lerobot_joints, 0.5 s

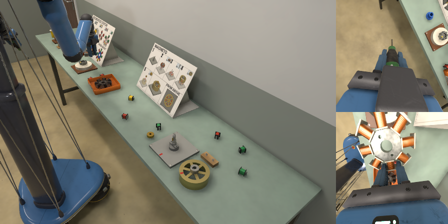R joints 0 14 99 0 -113 129, 514 -213 161, 0 0 -100, 78 -63 0, 26. L joints 6 -10 136 3 -95 -5, 451 243 240, 52 0 -85, 0 -100 0, 30. Torso joints 795. Base. Camera -1050 -764 836, 81 2 -59, 3 -100 1
{"right_j1.pos": -0.2, "right_j2.pos": 14.1, "right_j3.pos": 98.8, "right_j4.pos": 0.0, "right_j5.pos": -112.9, "right_j6.pos": 129.0, "right_grip.pos": 27, "left_j1.pos": 6.1, "left_j2.pos": -9.9, "left_j3.pos": 136.0, "left_j4.pos": 3.3, "left_j5.pos": -94.7, "left_j6.pos": -4.9, "left_grip.pos": 32, "t1.pos": 794.5, "forward.pos": 0.0, "left.pos": 0.0, "turn_left.pos": 0.0}

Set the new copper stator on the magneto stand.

{"right_j1.pos": 0.1, "right_j2.pos": 13.7, "right_j3.pos": 99.9, "right_j4.pos": 0.6, "right_j5.pos": -113.1, "right_j6.pos": 128.9, "right_grip.pos": 0, "left_j1.pos": 5.9, "left_j2.pos": -10.3, "left_j3.pos": 136.6, "left_j4.pos": 3.2, "left_j5.pos": -94.5, "left_j6.pos": -4.7, "left_grip.pos": 0, "t1.pos": 794.7, "forward.pos": -84.8, "left.pos": -60.4, "turn_left.pos": -6.3}
